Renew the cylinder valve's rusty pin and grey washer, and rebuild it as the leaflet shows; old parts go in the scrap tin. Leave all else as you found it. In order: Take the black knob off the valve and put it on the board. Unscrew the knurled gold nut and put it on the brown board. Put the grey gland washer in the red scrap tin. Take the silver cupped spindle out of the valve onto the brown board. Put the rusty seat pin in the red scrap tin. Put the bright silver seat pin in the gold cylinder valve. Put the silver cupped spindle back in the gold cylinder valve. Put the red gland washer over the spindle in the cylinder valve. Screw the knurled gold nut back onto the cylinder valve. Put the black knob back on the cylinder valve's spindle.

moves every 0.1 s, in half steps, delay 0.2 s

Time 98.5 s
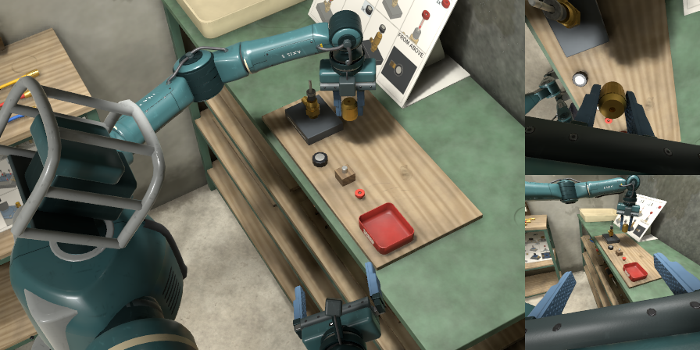C548 R494793451496519598595470510110e462845376 L510829575500600500600500491034e438789569

L521572473
L512554484
L506540493
L503532497
L502516499
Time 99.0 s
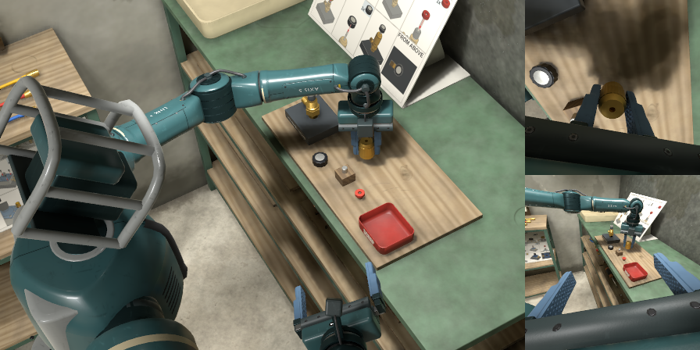C548 R494793451496519598595470510110e462845376 L516848568500600500600500491034e441797564

L500506500
hold
hold
L500504500498500501514
L500504500500500500512
hold
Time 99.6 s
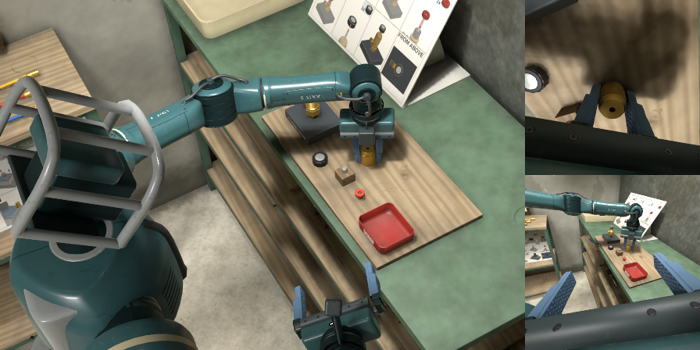C548 R494793451496519598595470510110e462845376 L517851568500600500600500491034e442798563

L498500501500500500500
hold
hold
hold
L500476500
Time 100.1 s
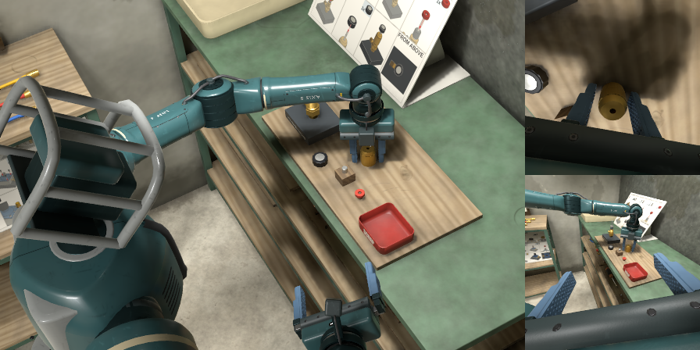C548 R494793451496519598595470510110e462845376 L516852568500600500600500491046e442798563

L499456503500502500494
L492442508505506498500
L482446514511512495500
L467456523516518491500
L456468530519524487500
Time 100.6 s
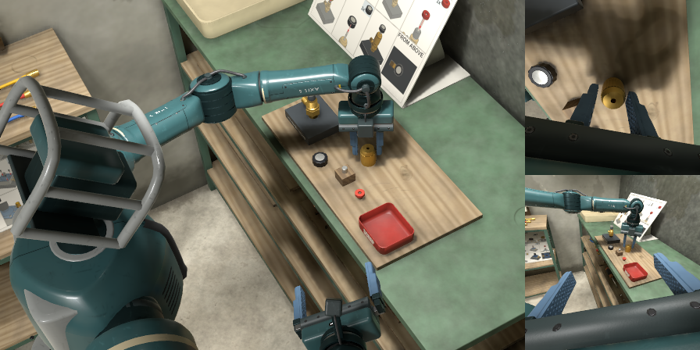C548 R494793451496519598595470510110e462845376 L515843569501600502599499488040e439794567

L452474534520528487500
L452474534523528488500
L451472533523528488500
L453472532523528488500
L454472534522528486500
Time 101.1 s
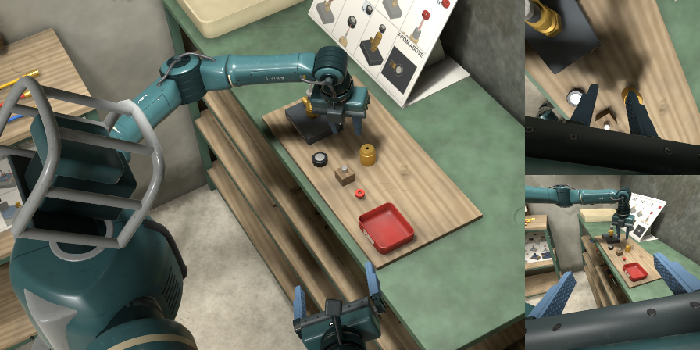C548 R494793451496519598595470510110e462845376 L504835577514597519594493466040e421792580

L454474534522526486500
L451472533523526488500
L453472532523528488500
L453472532523528488500
L455472531522528486500
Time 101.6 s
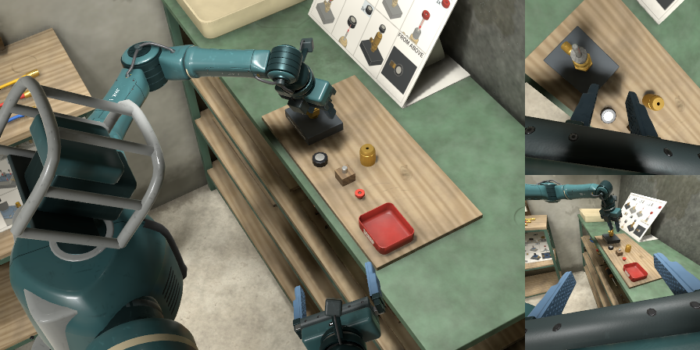C548 R494793451496519598595470510110e462845376 L491827585532589533581492442040e400790588

L461476530522528486500
L472484530521526488500
L490500526521524488500
L507512521517520490500
L509512511510514493500
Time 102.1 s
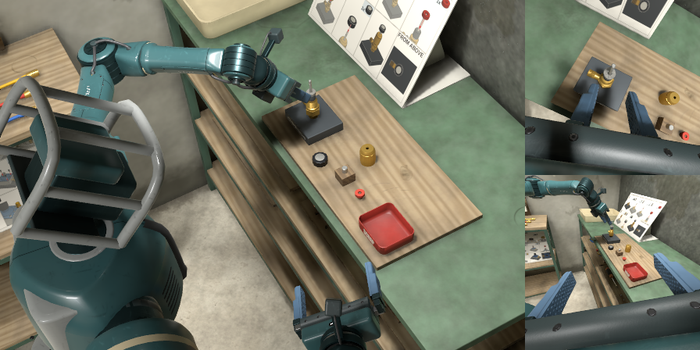C548 R494793451496519598595470510110e462845376 L482822593551576540564497423040e380788589

L504506505
hold
hold
L514510511
L527520521
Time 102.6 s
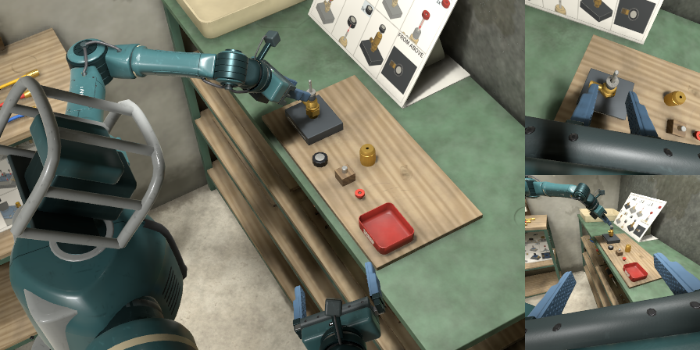C548 R494793451496519598595470510110e462845376 L483824595557572540557500418040e378788589

L530524524
L526520519
L516514512
L511508506500500500474
L503504503
